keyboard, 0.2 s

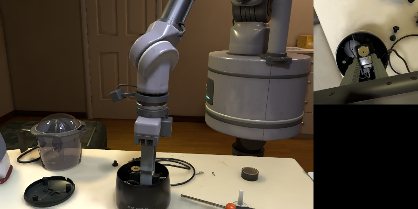R -18 322 566, -5 100 2, 13 -1 99, 29. Camera 1127, 0 27 96, 100 -1 0

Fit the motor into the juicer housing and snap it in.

> f3 l2 x29
